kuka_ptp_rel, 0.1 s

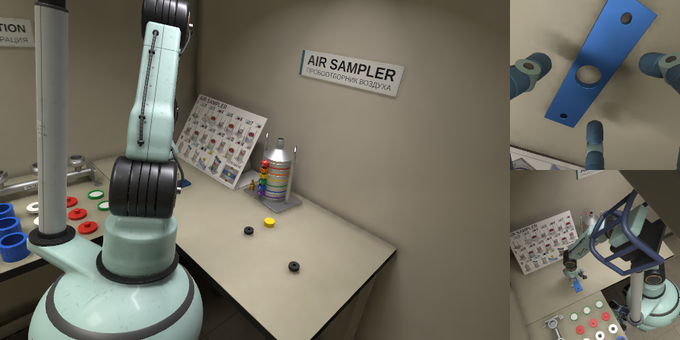R joints -38 23 116 -12 34 -25, 320 270 49, 0 0 -100, 30 95 0, 84, tips 0 -50 147, 43 25 146, -43 25 146. Torso joints 202. Base. Camera -434 -408 586, 82 36 -43, 44 -89 10

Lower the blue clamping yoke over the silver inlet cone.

PTP_REL {A1 0.28, A2 0.90, A3 -0.49, A4 -0.04, A5 -0.42, A6 -0.19}
GRIP(89.2)
SET_thumb({thumb_x 0.0, thumb_y -4.8, thumb_z 0.0})
SET_index({index_x 3.9, index_y 1.9, index_z 0.1})
SET_middle({middle_x -3.8, middle_y 2.3, middle_z 0.2})
